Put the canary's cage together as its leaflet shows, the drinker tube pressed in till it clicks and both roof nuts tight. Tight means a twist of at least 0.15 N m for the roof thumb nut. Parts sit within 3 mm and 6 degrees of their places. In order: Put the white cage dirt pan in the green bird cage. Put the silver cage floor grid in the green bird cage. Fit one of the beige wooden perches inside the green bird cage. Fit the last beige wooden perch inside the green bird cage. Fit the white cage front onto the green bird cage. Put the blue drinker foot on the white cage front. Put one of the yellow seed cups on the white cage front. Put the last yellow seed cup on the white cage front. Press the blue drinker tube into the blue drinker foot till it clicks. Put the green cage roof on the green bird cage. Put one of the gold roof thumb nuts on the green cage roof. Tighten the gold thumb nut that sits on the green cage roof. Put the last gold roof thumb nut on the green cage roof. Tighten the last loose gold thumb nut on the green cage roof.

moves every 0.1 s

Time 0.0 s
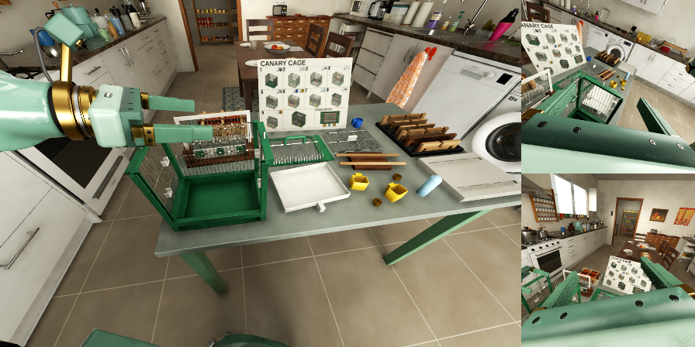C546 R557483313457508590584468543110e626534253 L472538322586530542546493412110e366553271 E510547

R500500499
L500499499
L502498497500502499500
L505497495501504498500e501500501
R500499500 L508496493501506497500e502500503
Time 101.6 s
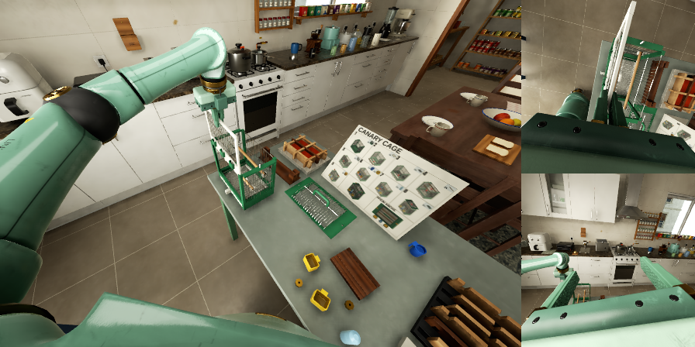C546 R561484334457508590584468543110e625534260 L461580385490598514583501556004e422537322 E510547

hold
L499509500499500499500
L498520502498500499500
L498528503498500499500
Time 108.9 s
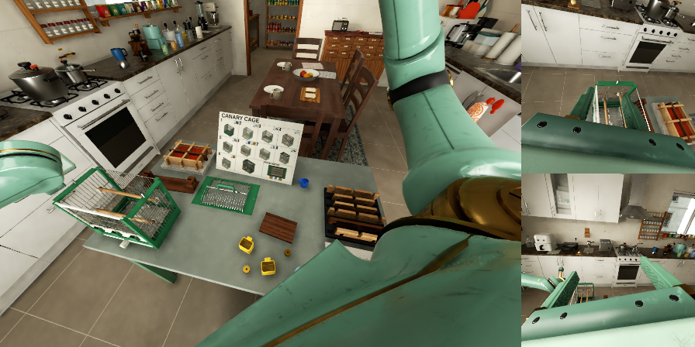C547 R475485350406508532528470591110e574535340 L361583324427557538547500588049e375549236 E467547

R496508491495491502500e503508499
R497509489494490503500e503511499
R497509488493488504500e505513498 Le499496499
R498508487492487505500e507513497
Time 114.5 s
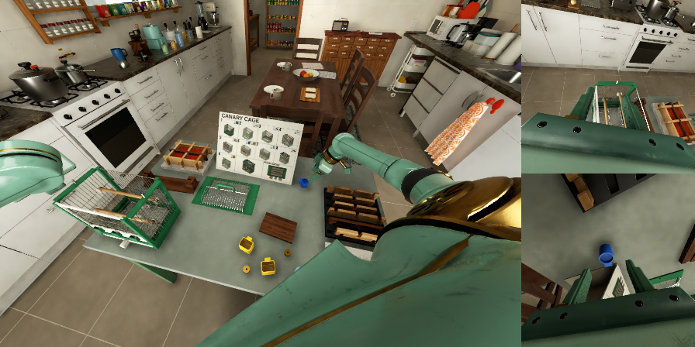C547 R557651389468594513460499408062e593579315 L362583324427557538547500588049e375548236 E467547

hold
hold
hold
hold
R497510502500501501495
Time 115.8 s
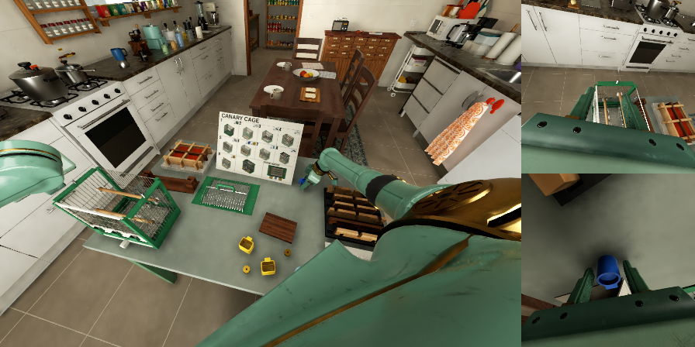C547 R551671393467593516457500410052e576589319 L362583324427557538547500588049e375548236 E467547

hold
R500500500
R500500500501500500460
R500500500500500500460
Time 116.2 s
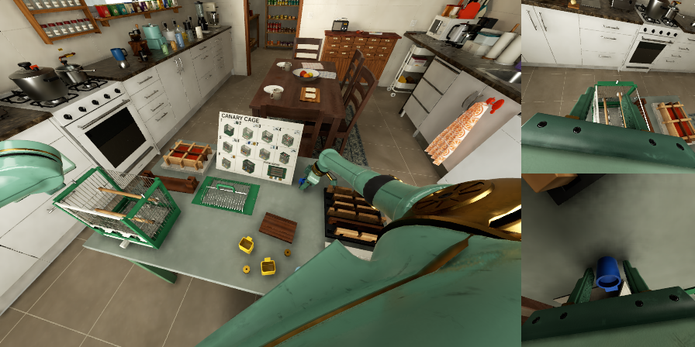C547 R550672393467593516456500410047e576589319 L362583324427557538547500588049e375548236 E467547

R500499500500500500460
R500499500500500500490
R500498499500500500490
R500491499500500500490
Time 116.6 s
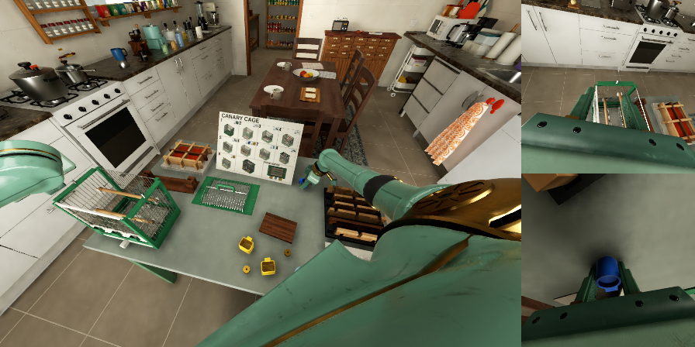C547 R550671393467593516457500410035e576589319 L362583324427557538547500588049e375548236 E467547

R500484500
R501479500
R501478499
R501481499
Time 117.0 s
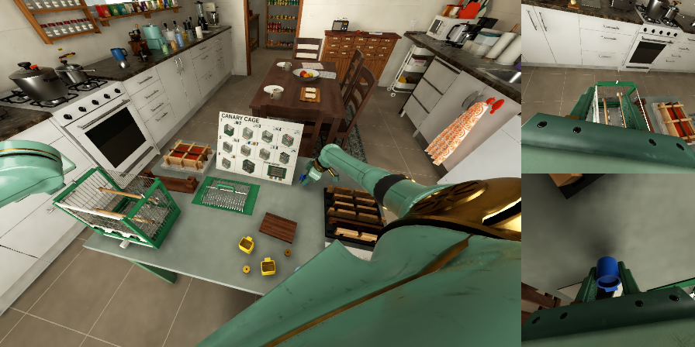C547 R550664393467593516456501410035e582587318 L362583324427557538547500588049e375548236 E467547

R500486500
hold
R500498500
hold
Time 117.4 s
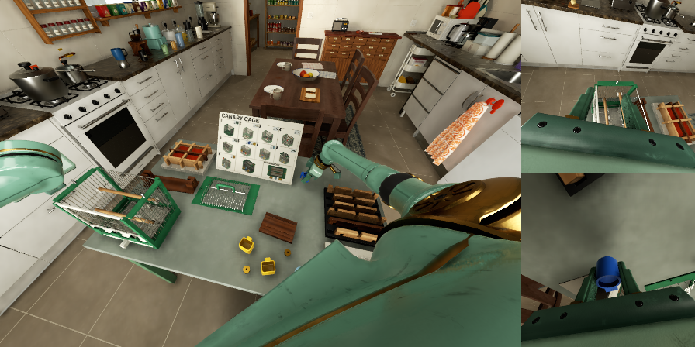C547 R550660393467593516456500410035e584586317 L362583324427557538547500588049e375548236 E467547

hold
R502494490500503497500
R502488478499507495500
R495479468498512494500
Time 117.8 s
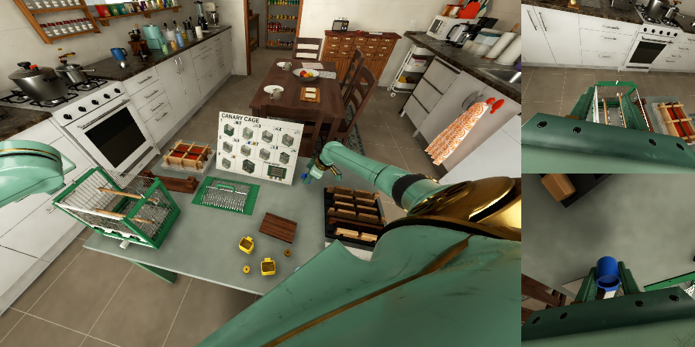C547 R551657387473595518450502413035e590584314 L361583324427557538547500588049e375548236 E467547

R484473463498516493500
R471469466500519492500
R461470470501520494500
R457474471502517496500
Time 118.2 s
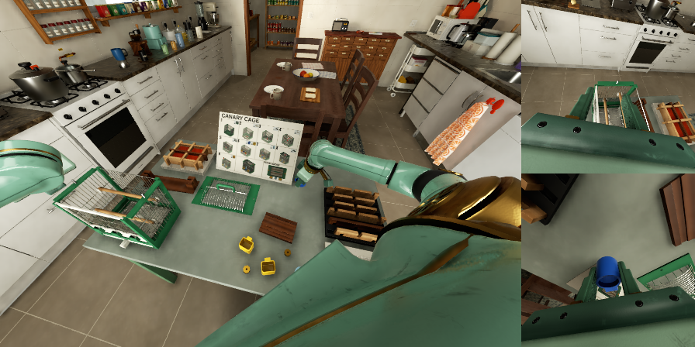C547 R538645374487596524430508429035e597577312 L362583324427557538547500588049e375548236 E467547

R456482467502514499500
R458493462502516504500e487521494
R460500460503521508500
R465504463503522508500
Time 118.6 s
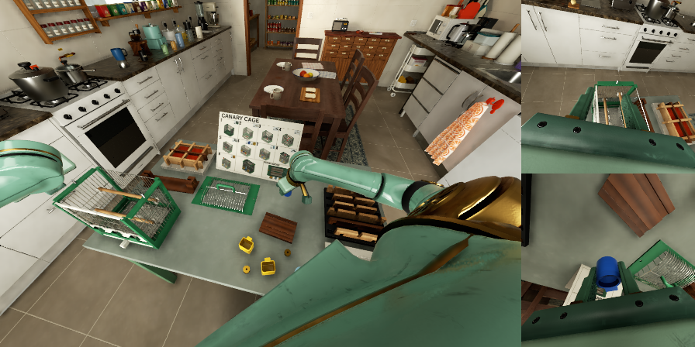C547 R521643358488595530413505450035e593585310 L362583324427557538547500588049e375548236 E467547

R471504469502519507500
R479503477501514506500
R486502484501509504500
R493501492
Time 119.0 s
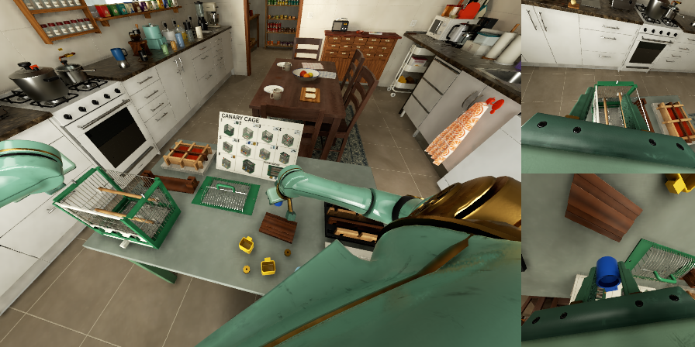C547 R513644349488593534406500467035e587593306 L362583324427557538547500588049e375548236 E467547

R498500497500501501500
hold
hold
hold
B500503499
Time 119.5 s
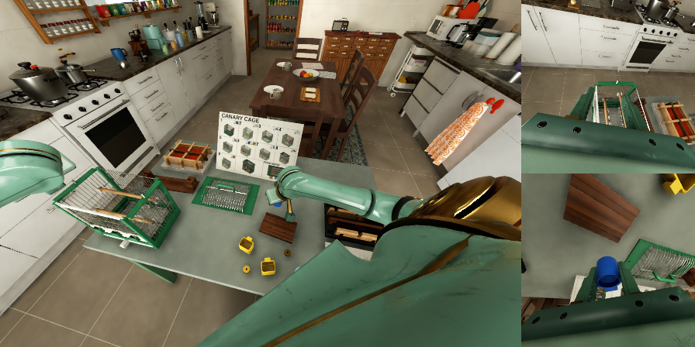C547 R513644349487593534406499467035e587594305 L362583324427557538547500588049e375548236 E467547

B501508496
L499500499 B502514493
B502520491
B502526488
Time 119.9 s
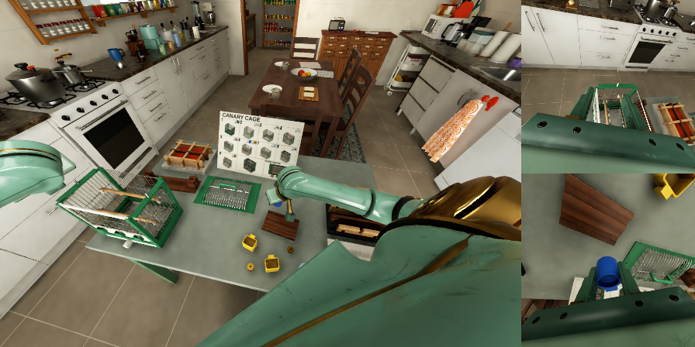C547 R513644349487593534406499467035e588594306 L361583324427557538547500588049e376548236 E467547

B503531485
B504536482
B505541480
B506546478
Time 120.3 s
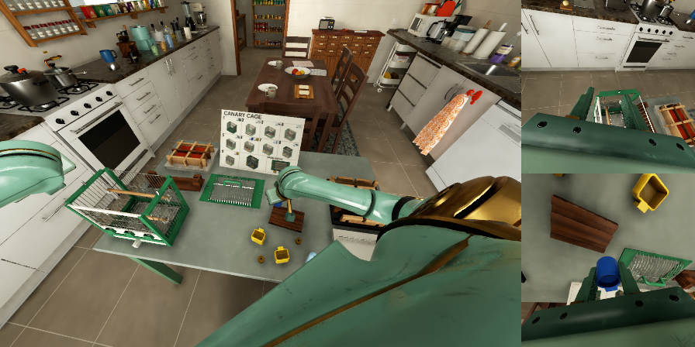C547 R513644349487593534406499467035e589594307 L361583324427557538547500588049e377548236 E467547

B506551476
B507555474
B507558472
B507560471
